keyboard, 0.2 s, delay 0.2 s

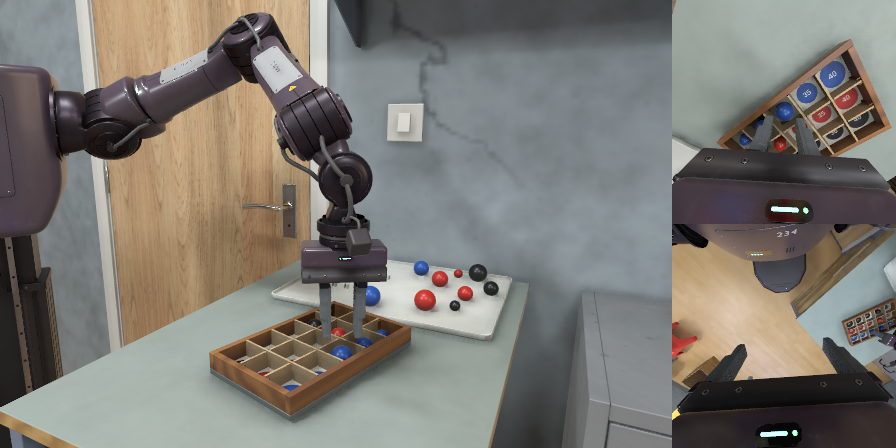R -492 -134 545, 0 100 0, 90 0 44, 110. L 10 273 596, 0 100 0, -99 0 -10, 32. Base. Camera 336, 0 21 98, 100 -1 0

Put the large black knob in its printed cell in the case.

L> d3 r5 w42 i1 z15
